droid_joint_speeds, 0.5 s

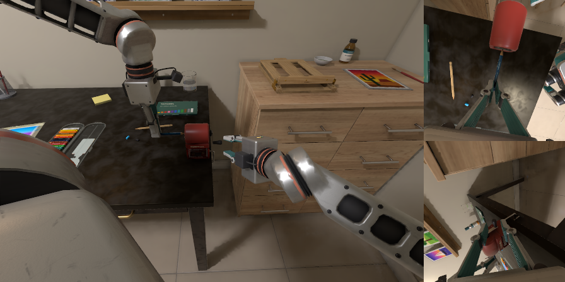R joints 98 -1 -85 94 -155 49 -53, 587 299 69, 34 81 -47, -36 -35 -86, 35. L joints 26 133 -14 123 -75 69 133, 460 495 97, 0 0 -100, -71 -70 0, 6. Torso joints 118. Camera 246 57 447, 56 51 -65, 68 -73 0

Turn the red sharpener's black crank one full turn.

[0.00, 0.00, 0.00, 0.00, 0.00, 0.00, 0.00, 0.75, -0.07, 0.00, 0.08, -0.02, 0.01, -0.01, 0.04, 1.00, 0.000]
